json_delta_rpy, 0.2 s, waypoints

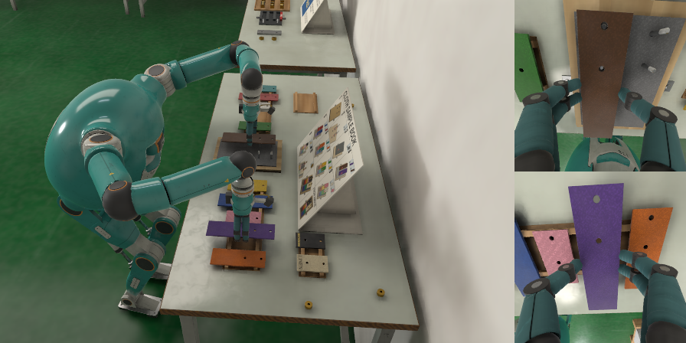R 543 -324 901, 0 0 -100, 12 -99 0, 51, tips 0 -35 145, 12 34 147, -12 34 147. L 474 113 911, -2 1 -100, 12 -99 -1, 51, tips 0 35 145, 12 -34 146, -12 -34 147. Base. Camera 733 -1143 1813, -14 76 -64, 98 19 1

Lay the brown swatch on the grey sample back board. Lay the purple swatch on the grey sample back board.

{"right": {"position": {"x": 0.0, "y": 0.4, "z": -0.2}, "rotation": {"roll": 0.0, "pitch": 0.0, "yaw": 0.6}, "grip": 0.29, "thumb": {"thumb_x": 0.0, "thumb_y": 11.7, "thumb_z": -2.0}, "index": {"index_x": 0.0, "index_y": -8.5, "index_z": -1.2}, "middle": {"middle_x": 0.0, "middle_y": -9.3, "middle_z": -1.1}}, "left": {"position": {"x": -0.7, "y": -0.8, "z": -0.7}, "rotation": {"roll": -0.2, "pitch": -0.3, "yaw": 0.0}, "grip": 0.29, "thumb": {"thumb_x": 0.0, "thumb_y": -11.0, "thumb_z": -2.1}, "index": {"index_x": 0.0, "index_y": 8.9, "index_z": -0.9}, "middle": {"middle_x": 0.0, "middle_y": 8.9, "middle_z": -1.2}}}
